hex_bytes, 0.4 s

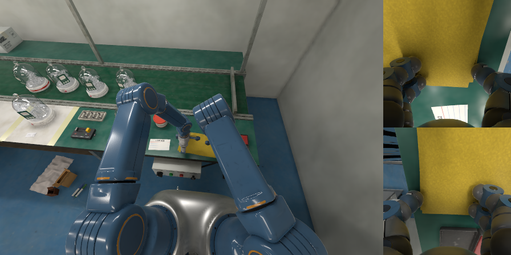R 162 826 391, 0 100 -1, 10 1 99, 61, tips 0 -43 116, 15 41 117, -15 41 117. L -42 825 434, 0 100 -1, -10 -1 -99, 62, tips 0 43 116, 15 -42 117, -15 -41 117. Camera 850, 0 83 56, 100 0 0

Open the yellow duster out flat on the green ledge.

8008447FF8307FC802B2A80089680080076C80080076C8007FC7BC8017C8805800B3380076A800800895800800895800
